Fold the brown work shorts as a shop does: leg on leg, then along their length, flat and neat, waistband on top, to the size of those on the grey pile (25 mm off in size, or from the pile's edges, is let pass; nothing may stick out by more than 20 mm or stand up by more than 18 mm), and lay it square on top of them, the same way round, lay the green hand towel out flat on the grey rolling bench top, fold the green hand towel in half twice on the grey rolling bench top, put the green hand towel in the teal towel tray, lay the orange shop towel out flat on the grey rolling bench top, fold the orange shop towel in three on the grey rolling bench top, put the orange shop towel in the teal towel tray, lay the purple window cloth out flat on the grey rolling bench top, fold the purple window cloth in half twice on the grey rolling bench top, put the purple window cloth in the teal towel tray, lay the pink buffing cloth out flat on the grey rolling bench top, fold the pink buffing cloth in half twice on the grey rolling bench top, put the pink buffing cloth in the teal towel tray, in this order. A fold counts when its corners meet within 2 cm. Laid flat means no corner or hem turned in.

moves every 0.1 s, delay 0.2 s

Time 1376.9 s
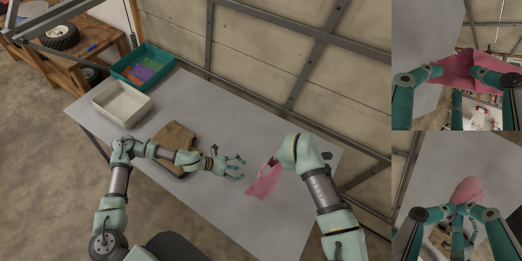C557 R582674335525591534447542426000t500491645i506503644m495504644e576629245 L551727350590542506533422553048t500532646i528484647m473484647e428698358

hold
hold
hold
hold
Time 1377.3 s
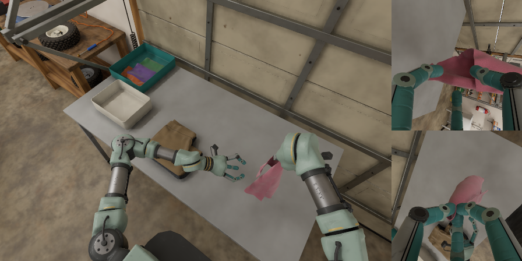C557 R582674335525591534447542426000t500491645i506503644m495504644e576629245 L551727350590542506533422553048t500532646i528484647m473484647e428698358

hold
hold
hold
hold
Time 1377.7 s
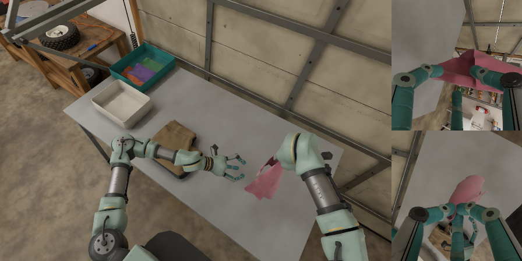C557 R582674335525591534447542426000t500491645i506503644m495504644e576629245 L551727350590542506533422553048t500532646i528484647m473484647e428698358

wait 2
L503499500501500499500t500504500i503498500m497498500
L507499502t500507500i506497500m494496500
L512499504502500498500e511501501
Re499502504 L516499506502500497500t500504500i504498500
L520499507503501496500m498499500
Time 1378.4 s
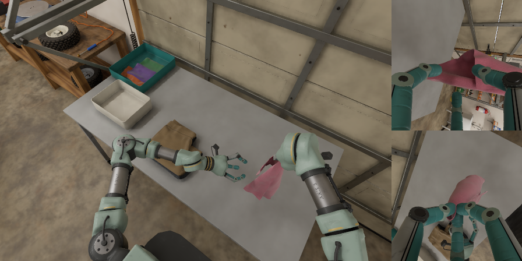C557 R582673335525591534447542426000t500491645i506503644m495504644e576630245 L553727351591541507532421552059t500537646i532482647m468481647e430698358

L523497507503501495500
L521499502503501496500
L518499496503500496500
L515498493
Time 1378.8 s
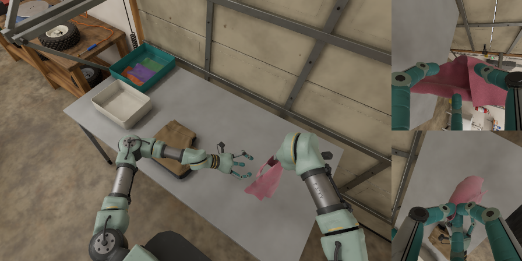C557 R582674335525591534447542426000t500491645i506503644m495504644e576629245 L561727354593536507528418549062t500539646i534481647m466481647e436701358

L512499491
L510498491
L509499490
L509498492
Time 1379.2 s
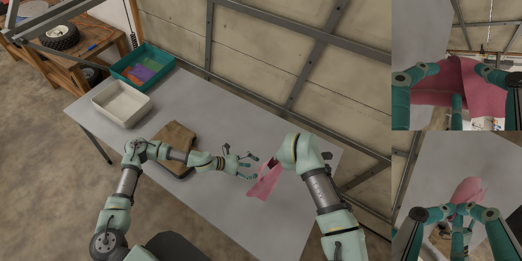C557 R582674335525591534447542426000t500491645i506503644m495504644e576629245 L566727351594534508527416548062t500539646i534481647m466481647e441704357

L509498493
L507497494
L505498495
hold
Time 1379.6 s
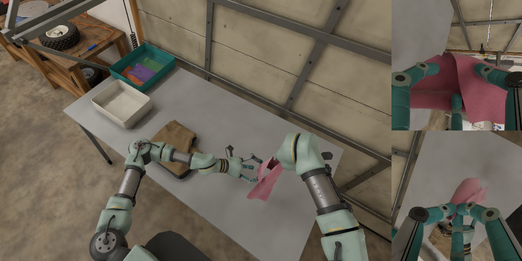C557 R582673335525591534447542426000t500491645i506503644m495504644e576629244 L569727349594534508527416548062t500539646i534481647m466481647e445705357

hold
hold
hold
hold
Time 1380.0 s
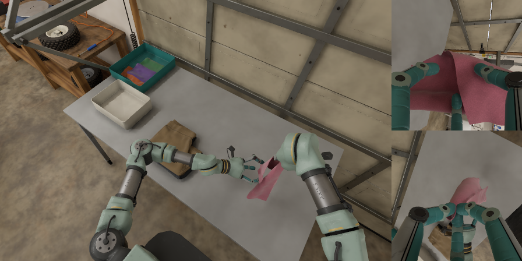C557 R582674335525591534447542426000t500491645i506503644m495504644e576629245 L570727349594534508526416548062t500539646i534481647m466481647e445705357

hold
hold
hold
hold
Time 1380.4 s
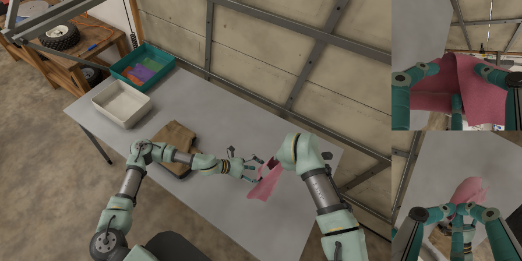C557 R582674335525591534447542426000t500491645i506503644m495504644e576629245 L570727349594534508526416548062t500539646i534481647m466481647e445705357

hold
hold
hold
hold
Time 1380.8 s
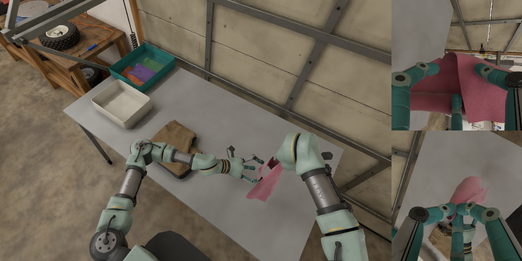C557 R582674335525591534447542426000t500491645i506503644m495504644e576629245 L570727349594534508526416548062t500539646i534481647m466481647e445705357

hold
L499498497500499501500
L499498497499498502500e504494500
L499498496499496503500
L499498497498495504500
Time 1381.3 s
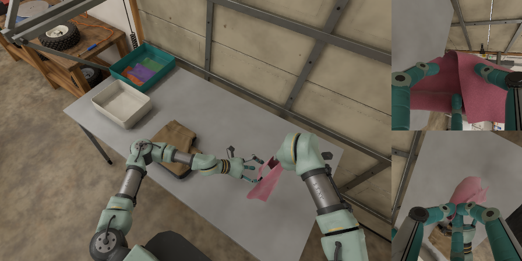C557 R582674335525591534447542426000t500491645i506503644m495504644e576629244 L570727348593535509527417549062t500539646i534481647m466481647e446705357

L499499495498493505500
L500498496498492505500
L500498495498492505500
L500498495497492505500
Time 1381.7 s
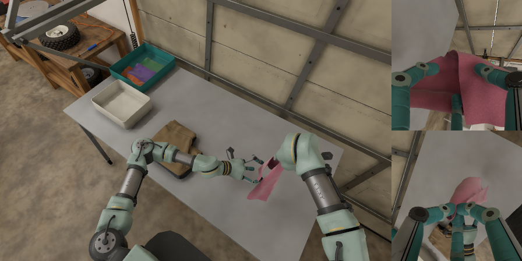C557 R582674335525591534447542426000t500491645i506503644m495504644e576629244 L569727348591540514527419552062t500539646i534481647m466481647e447703357

L499498495497492506500
L498497495498493506500
L498494495499495504500
L497490496
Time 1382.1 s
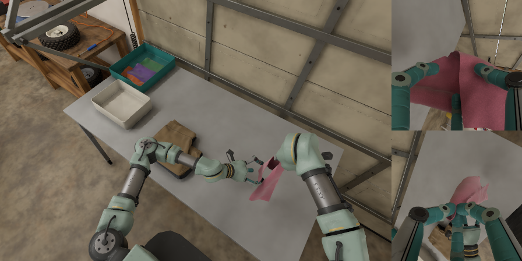C557 R582674335525591534447542426000t500491645i506503644m495504644e576629244 L569727347585547522527424558062t500539646i534481647m466481647e452700356

L497489496
L497487497e499490501
L498487497
L499487497
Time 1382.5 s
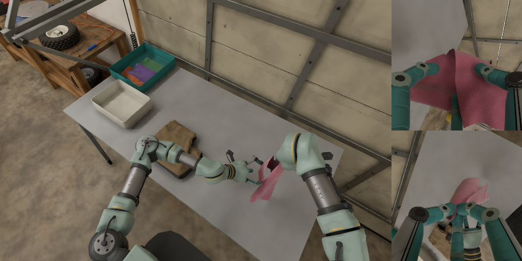C557 R582674335525591534447542426000t500491645i506503644m495504644e576629244 L568724346584549524527424559062t500539646i534481647m466481647e453696356

L498488497
L498488498
L497491499
L497494499
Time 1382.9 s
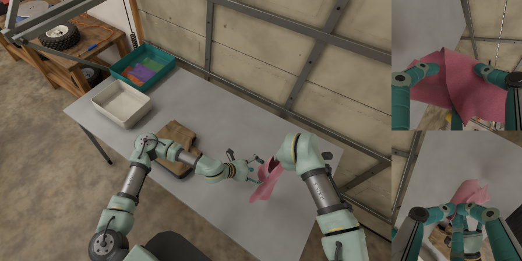C557 R582673335525591534447542426000t500491645i506503644m495504644e576629245 L568720345584549524527424559062t500539646i534481647m466481647e453693356

L498496499
hold
hold
hold
